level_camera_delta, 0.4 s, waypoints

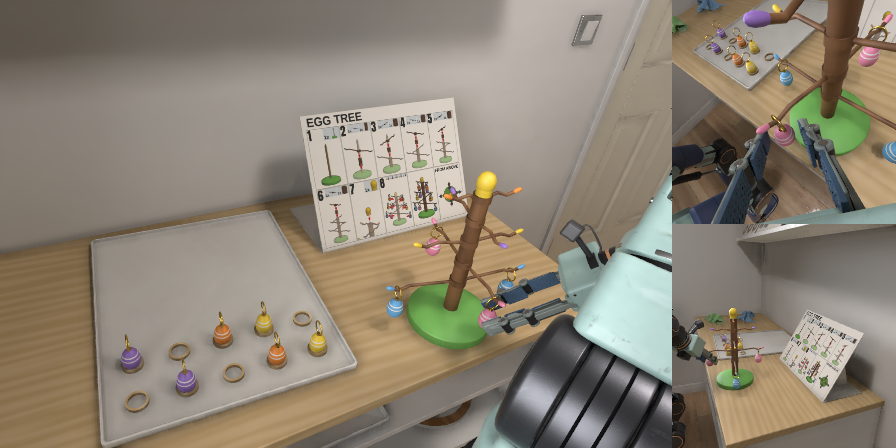R 308 551 565, -70 69 16, 23 1 97, 44. Base. Camera 1424, 4 57 82, 100 -7 0

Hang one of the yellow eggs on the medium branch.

R548441484500498500500 B500500500
